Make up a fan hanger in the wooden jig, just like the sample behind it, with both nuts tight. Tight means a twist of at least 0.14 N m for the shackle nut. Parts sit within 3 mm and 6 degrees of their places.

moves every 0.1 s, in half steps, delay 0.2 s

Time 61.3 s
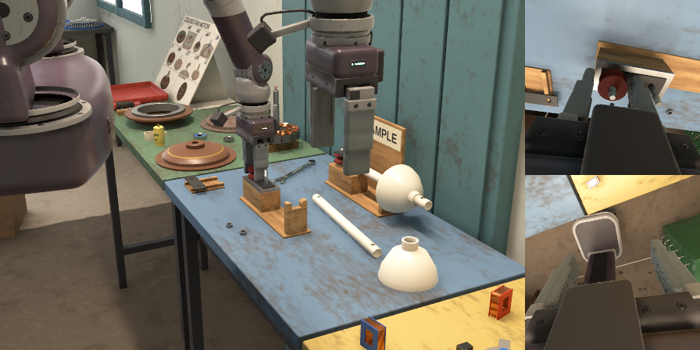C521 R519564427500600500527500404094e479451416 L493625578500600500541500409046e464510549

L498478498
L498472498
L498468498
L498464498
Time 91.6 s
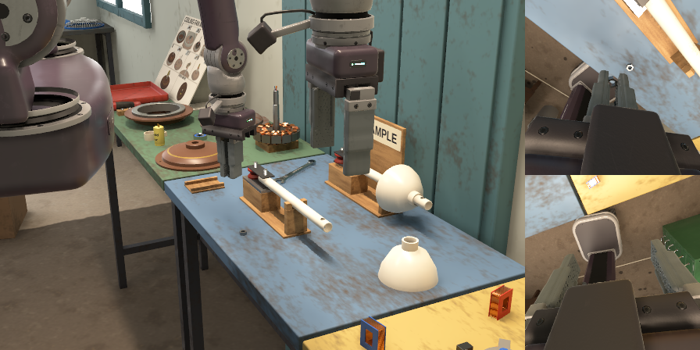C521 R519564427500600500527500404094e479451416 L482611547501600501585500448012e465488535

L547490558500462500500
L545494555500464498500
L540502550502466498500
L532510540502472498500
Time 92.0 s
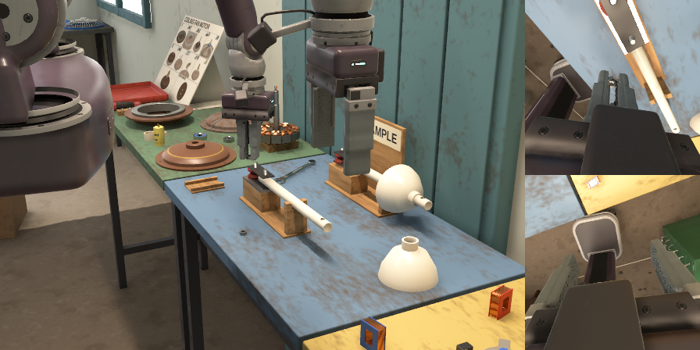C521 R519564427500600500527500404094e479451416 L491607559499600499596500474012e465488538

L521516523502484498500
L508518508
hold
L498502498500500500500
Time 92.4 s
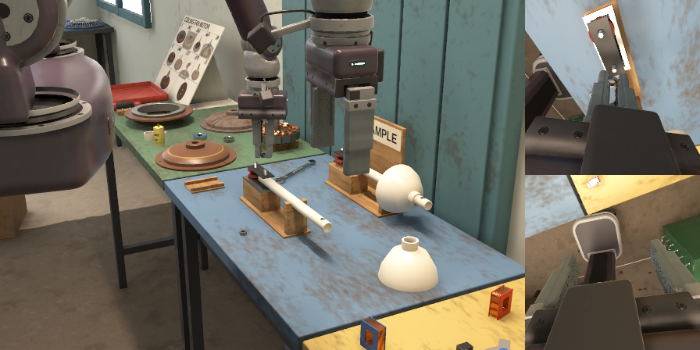C521 R519564427500600500527500404094e479451416 L497609566500600500599500490012e467494541

hold
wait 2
L500502498
L501506496
L501510496
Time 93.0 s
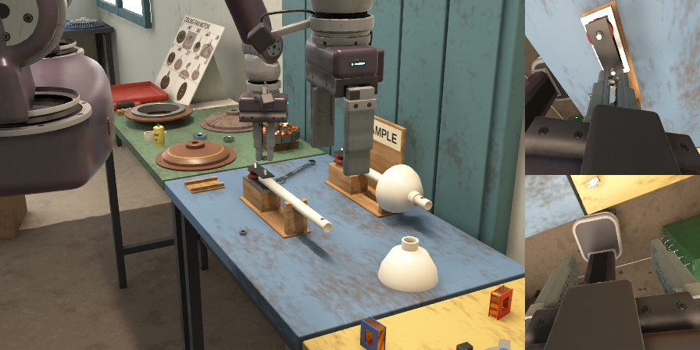C521 R519564427500600500527500404094e479451416 L498611566500600500599500490012e468495542

L499510496
L498508498
L498508500
L498506500
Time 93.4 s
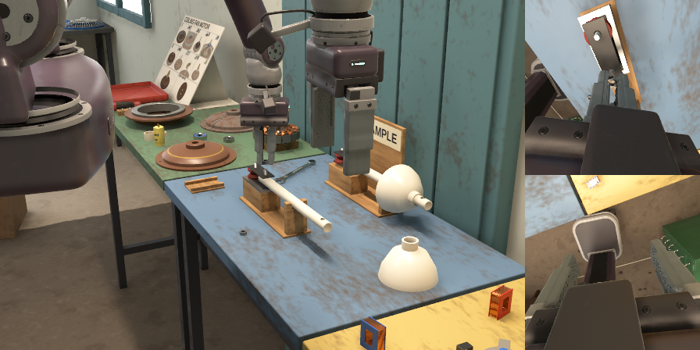C521 R519564427500600500527500404094e479451416 L498613566500600500599500490012e469497542

L498504500
L498504500
L500504498
L500502498
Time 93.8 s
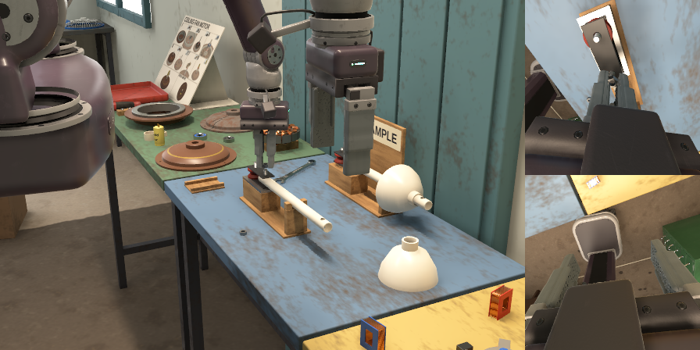C521 R519564427500600500527500404094e479451416 L498615566500600500599500490012e469499542

L498502498
L498502500
L498502500
hold
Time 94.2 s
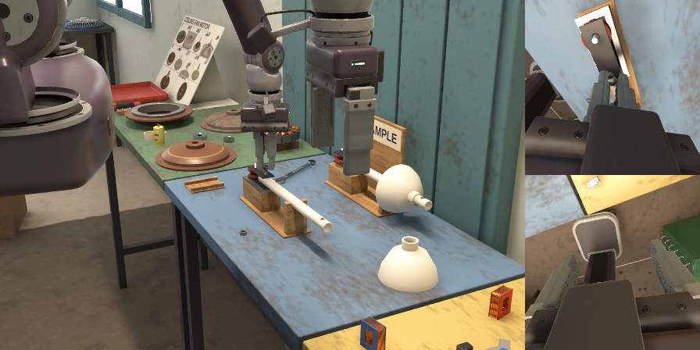C521 R519564427500600500527500404094e479451416 L498616566500600500599500490012e469500542

L496502499
hold
L498502498
hold
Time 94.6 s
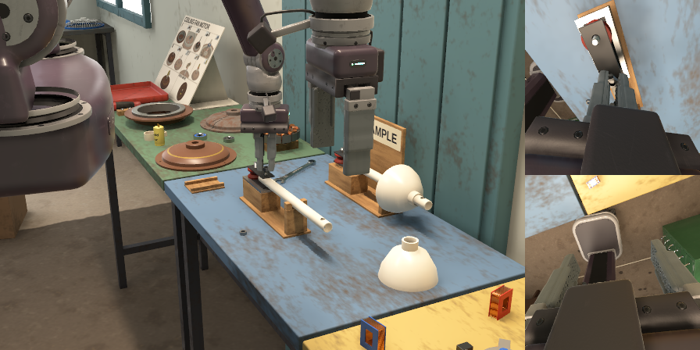C521 R519564427500600500527500404094e479451416 L498617566500600500599500490012e469500542

L498500498
hold
hold
hold
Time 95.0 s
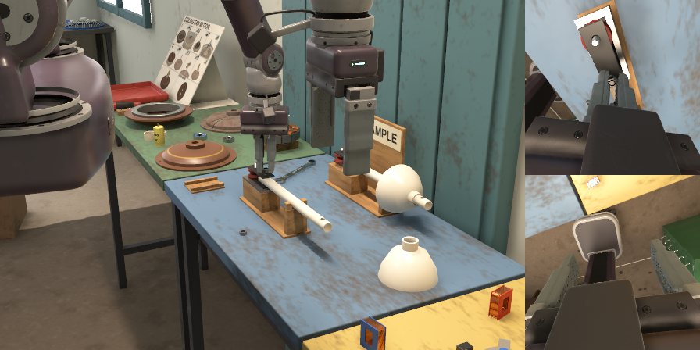C521 R519564427500600500527500404094e479451416 L498618566500600500599500490012e469501542

L500498500500506500500
L500500500500522500500
L498500498500540498500
L498500500500562498500
L498500500500576500500
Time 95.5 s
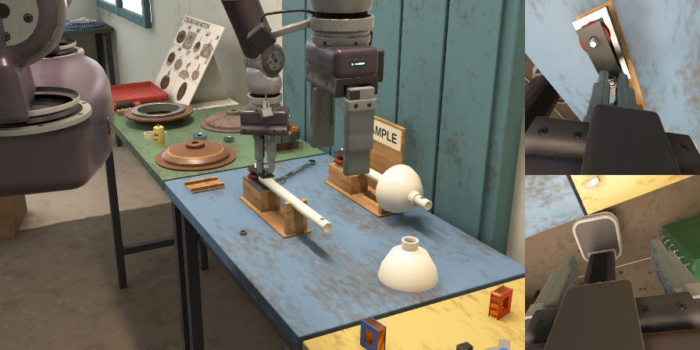C521 R519564427500600500527500404094e479451416 L498618566499600500599501483012e469501542

L500502500500586500500
L500500500502592500500
L500500500502596500500
L500500500500596500500
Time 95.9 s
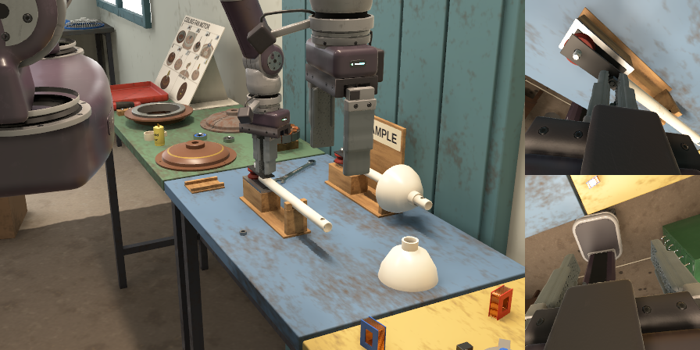C521 R519564427500600500527500404094e479451416 L498618566500600500576500436012e469502543

L498500500500594498500
L498500500500594498500
L500500500502594500500
L500500500502596500500
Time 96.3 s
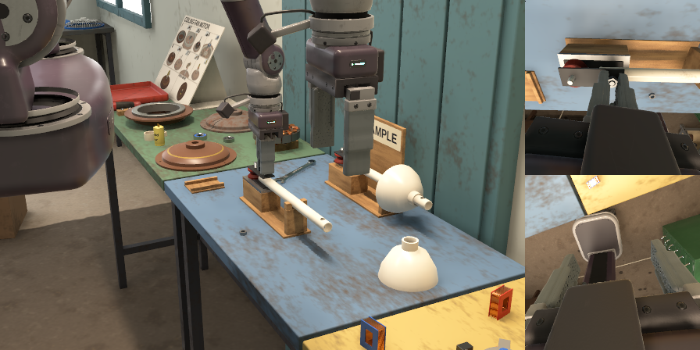C521 R519564427500600500527500404094e479451416 L498618566500600500517500401012e469502543

L500500500500596500500
L498500500500594498500
L498500500500594498500
L498500500500596498500
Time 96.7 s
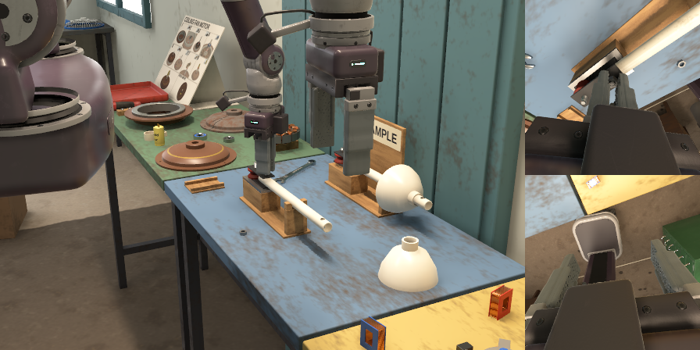C521 R519564427500600500527500404094e479451416 L498618566499600500449499414012e469502543

L500500500502594500500
L500500500502590500500
L500500500500578500500
L498500500500560498500
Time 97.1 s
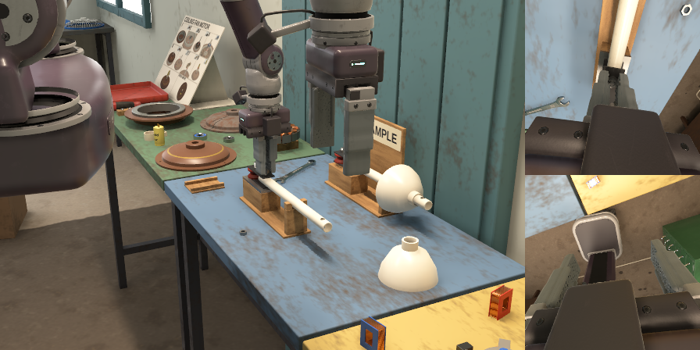C521 R519564427500600500527500404094e479451416 L498618566500600500406500467012e469502543

L498500500500532498500
hold
hold
L500500500502498500506
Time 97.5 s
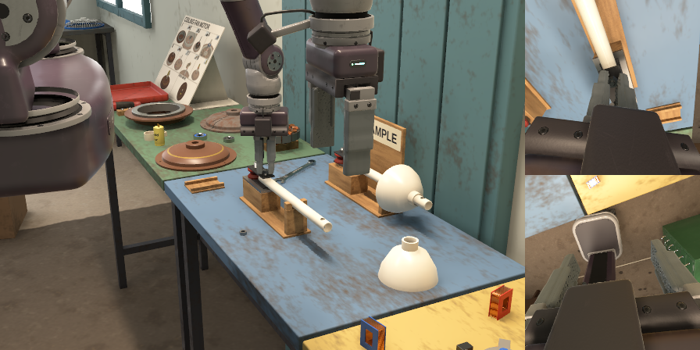C521 R519564427500600500527500404094e479451416 L498618566500600500400500510012e469502543

hold
hold
hold
hold
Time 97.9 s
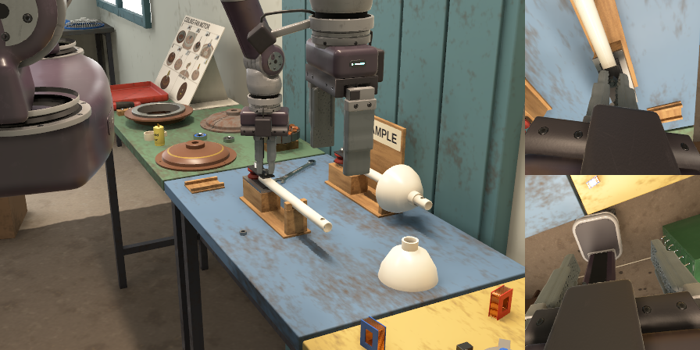C521 R519564427500600500527500404094e479451416 L498618566499600500400499510012e469502542

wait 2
L498498500500500500514
L498498500500500500509
hold
L498498498
hold
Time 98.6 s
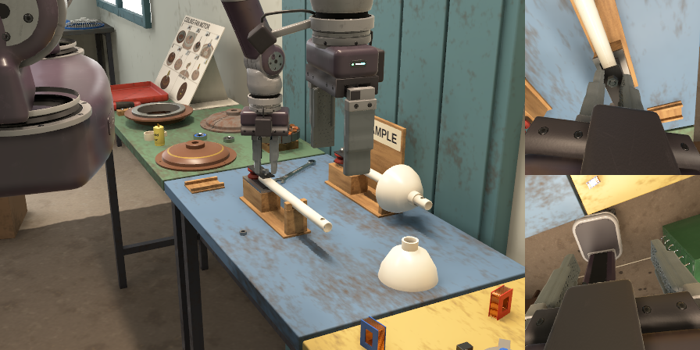C521 R519564427500600500527500404094e479451416 L498618566499600500401499510022e469502542

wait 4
L498498498500482500500
L498498498500436500500
L498498500500396500500
L498498500500380500500
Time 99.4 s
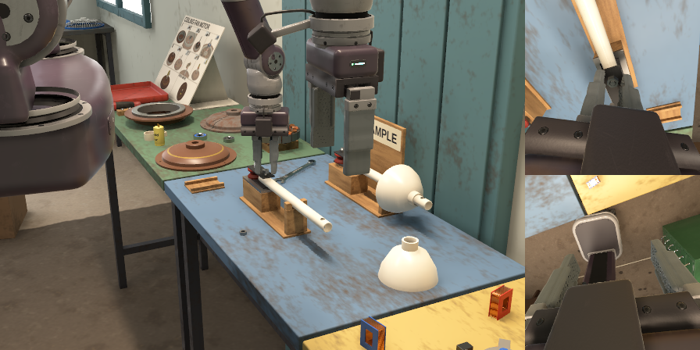C521 R519564427500600500527500404094e479451416 L498618566499600500400499505022e469502542

L498498498500378500500
L499498496500378500500
L498498498500378500500
L498498498500376500500
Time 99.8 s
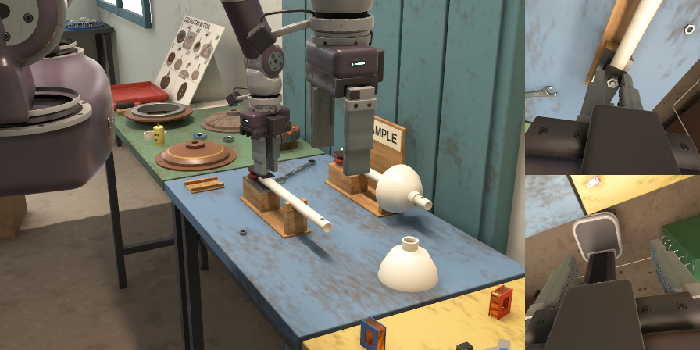C521 R519564427500600500527500404094e479451416 L498618566500600499428499431022e469502543

L498498498500378500500
L498498498500378500500
L498498500500378500500
L498498500500378500500
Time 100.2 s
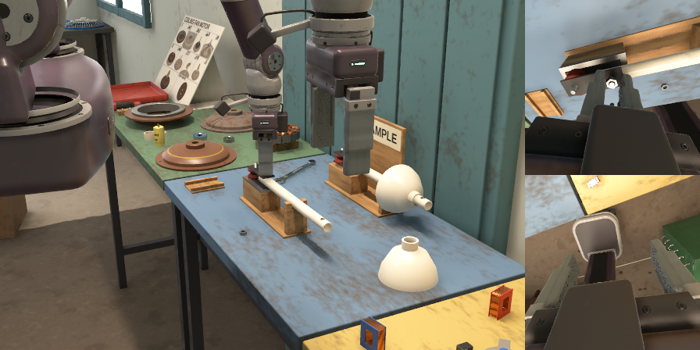C521 R519564427500600500527500404094e479451416 L498618566500600499498499400022e469502543

L498498498500378500500
L498498498500378500500
L498496498500398500500
L498498500500442500500
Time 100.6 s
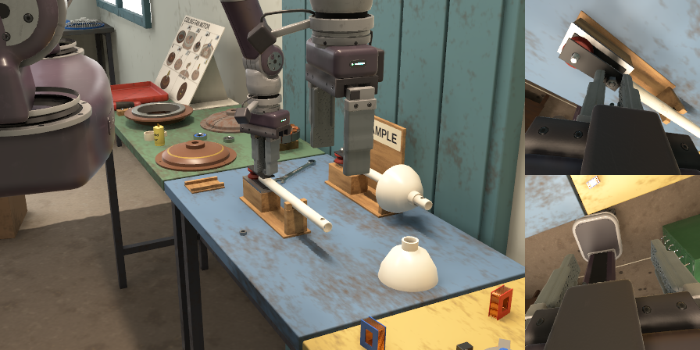C521 R519564427500600500527500404094e479451416 L498618566500600500584500445022e469502543

L498498500
hold
hold
hold
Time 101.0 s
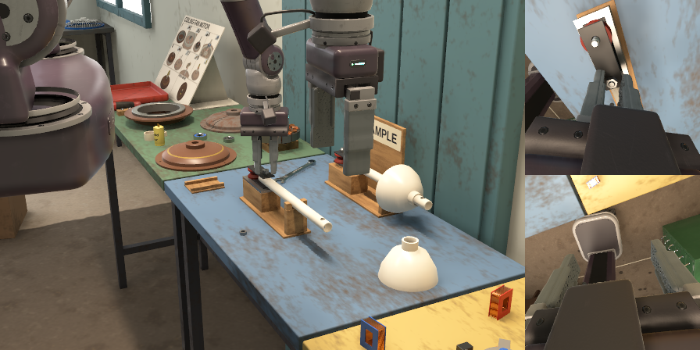C521 R519564427500600500527500404094e479451416 L498618566500600500600500491022e469502543

L498498498500500500497
L498498498500500500497
L498498498500500500497
L498498498500500498497
L498498498500500498497
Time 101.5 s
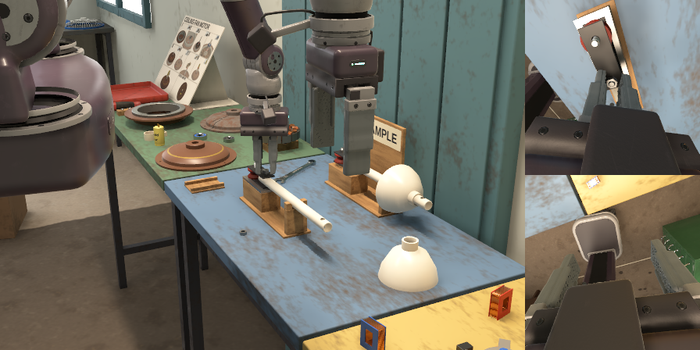C521 R519564427500600500527500404094e479451416 L498618566500600500600500490017e469501543

L498498498500500500497
L498496500500500500497
L498498500500500500497
L498498500500500500497
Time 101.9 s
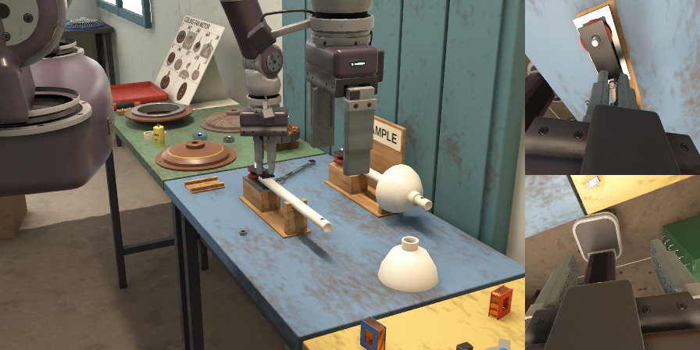C521 R519564427500600500527500404094e479451416 L498618566501600500600499490013e469501543

L498496498502500500497
hold
hold
L498498500
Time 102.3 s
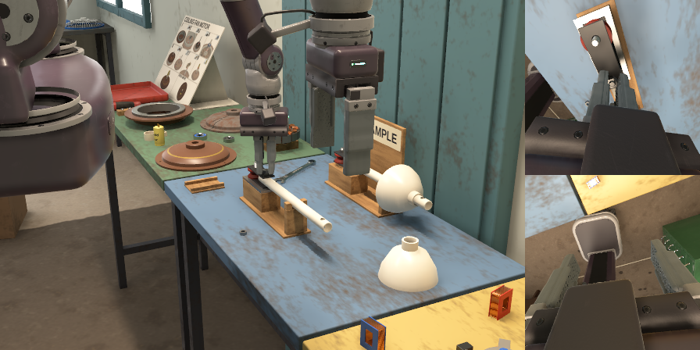C521 R519564427500600500527500404094e479451416 L498618566500600500600500490013e469501543

hold
hold
L498498500500502500500
L498498500500512500500
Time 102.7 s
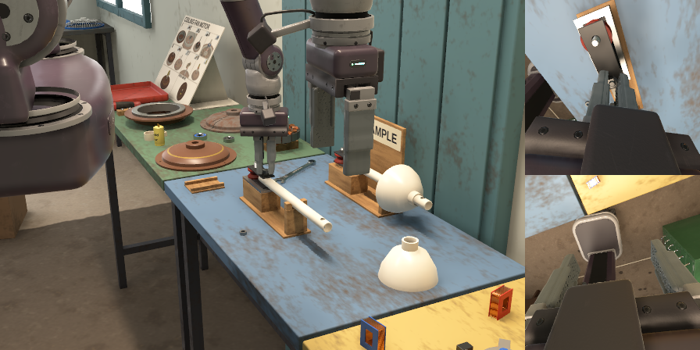C521 R519564427500600500527500404094e479451416 L498618566500600500600500490013e469501542

L498498500500522500500
L498498498500530500500
L498498498500532500500
L498498498500532500500
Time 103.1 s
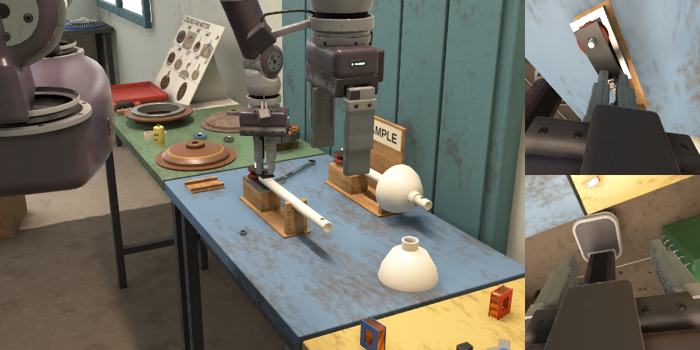C521 R519564427500600500527500404094e479451416 L498618566500600500598499479013e469501543

L498498500500530500500
L498498500500530500500
L498498498500532500500
L498498498502532500500
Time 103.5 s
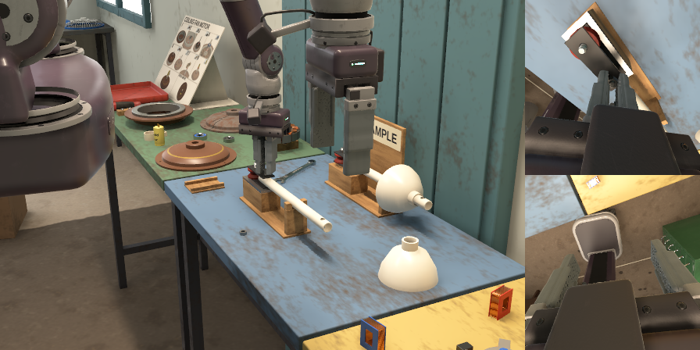C521 R519564427500600500527500404094e479451416 L498618566500600500592499460013e469501543

L498498500502532500500
L498498500500530500500
L498498500500530500500
L498498500500530500500
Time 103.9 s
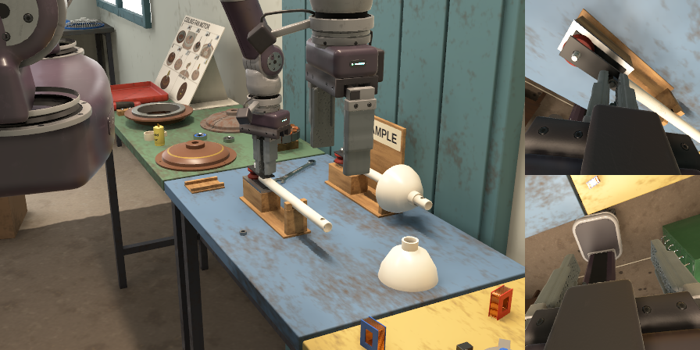C521 R519564427500600500527500404094e479451416 L498618566500600500580500440013e469501542

L498498500500532500500
L498496498500532500500
L498496498500532500500
L498498498500530500500
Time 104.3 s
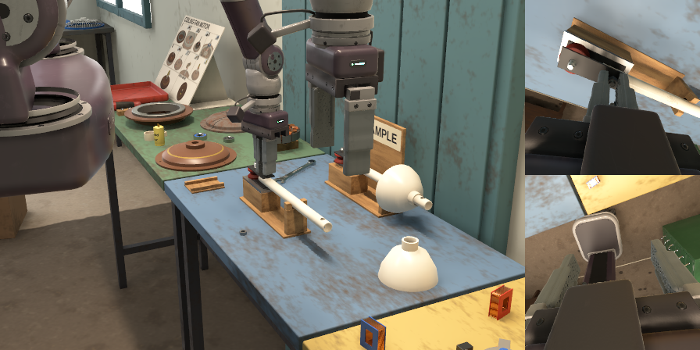C521 R519564427500600500527500404094e479451416 L498618566500600499561499421013e469502543

L498498500502530500500
L498498500502520500500
L498498498500508500500
hold
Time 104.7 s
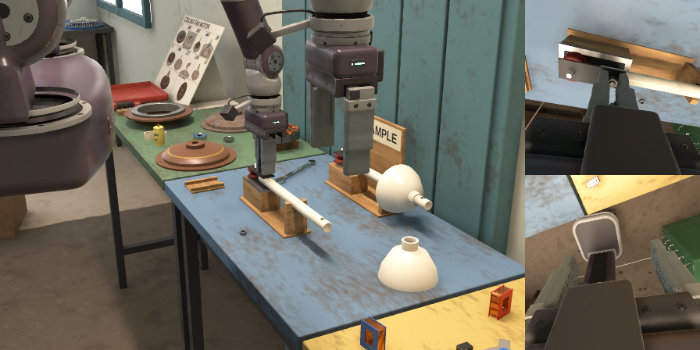C521 R519564427500600500527500404094e479451416 L498618566500600500542500409013e469502543

hold
L498498498500502498500
L498498498500526498500
L498498500500558500500
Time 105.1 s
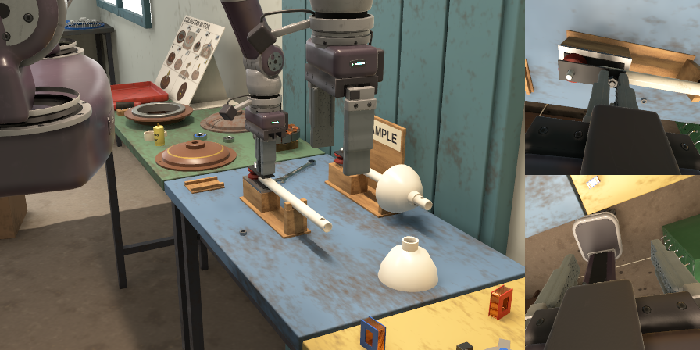C521 R519564427500600500527500404094e479451416 L498618566500600500541500409013e469502543

L498498500500578500500
L498498498500582500500
L498498498500582500500
L498498500502582500500
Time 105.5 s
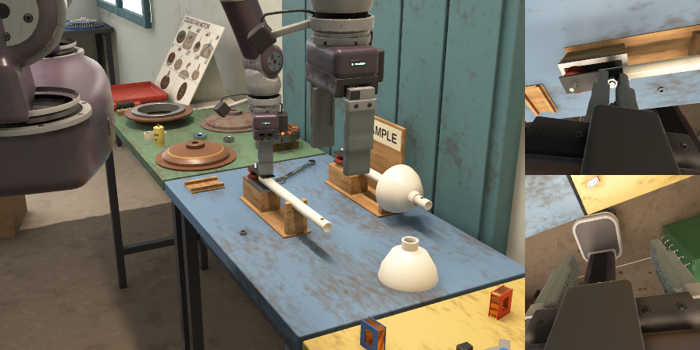C521 R519564427500600500527500404094e479451416 L498618566500600499499499400013e469502543

L500498500502582500500
L500498498500582500500
L500498500500582500500
L498498500500582500500
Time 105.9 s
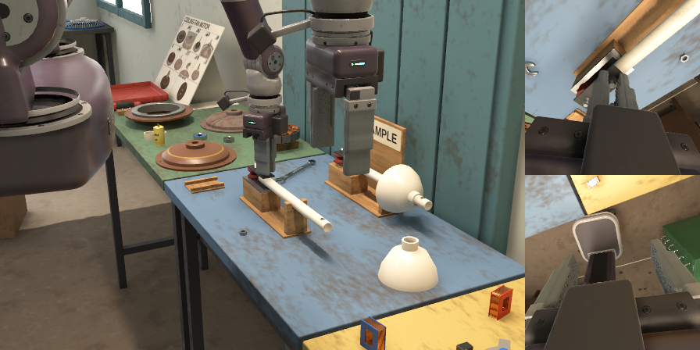C521 R519564427500600500527500404094e479451416 L498618566499600500442499418013e469502542

L498498500500582500500
L498498500500580498500
L498498500500582498500
L498498500500582500500
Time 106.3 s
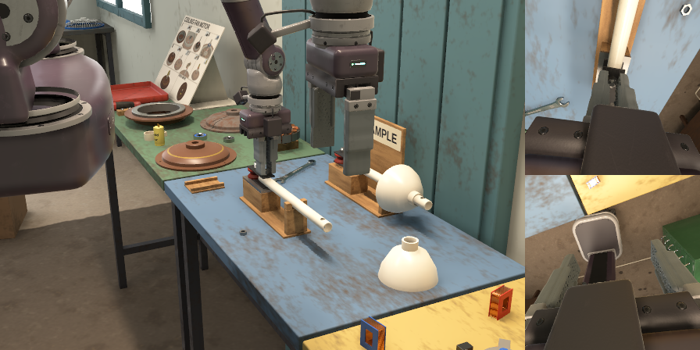C521 R519564427500600500527500404094e479451416 L498618566499600499406499466013e469502543

L500498498502580500500
L500498498502554500500
L498496500500524500500
hold
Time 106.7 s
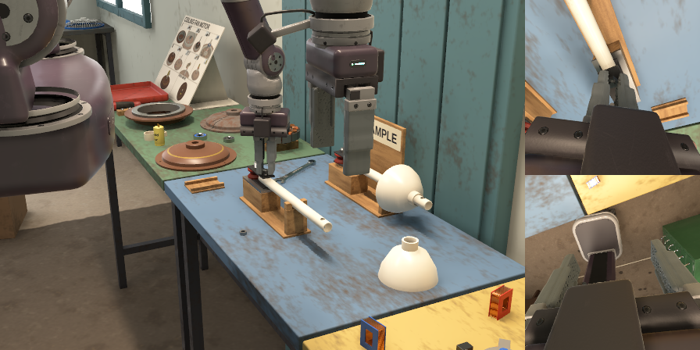C521 R519564427500600500527500404094e479451416 L498618566499600500401499517013e469502542

hold
L498498498500500500508
hold
hold
